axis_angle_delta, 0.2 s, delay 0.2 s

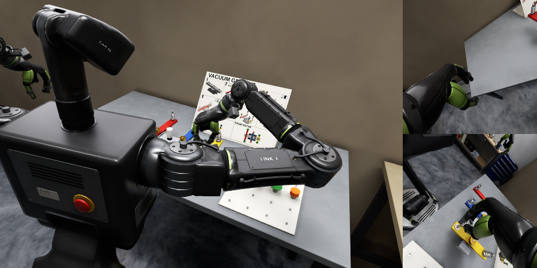R 345 -204 180, 0 0 -100, -5 100 0, 10, tips 15 35 123, 23 58 125, 7 61 125, -10 43 56, -22 42 51. L 328 421 266, 0 0 -100, -100 0 0, 42, tips 15 -19 124, 23 -76 125, 6 -76 125, -10 -40 66, -21 -39 59. Base. Camera -358 -343 660, 83 18 -53, 25 -97 6

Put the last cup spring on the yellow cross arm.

right position: 0.0 0.0 -0.9; rotation: -0.63 0.53 0.57 0.1; gripper: 0.0; thumb: -0.1 0.7 -0.2; index: -0.1 -0.2 -0.1; middle: 0.0 -0.5 -0.2; ring: 0.0 0.0 0.0; little: 0.0 0.0 0.0
left position: 0.0 0.0 0.0; gripper: 4.3; thumb: 0.0 0.0 0.0; ring: 0.0 0.0 0.0; little: 0.0 0.0 0.0
base: 0.0 0.0 0.0
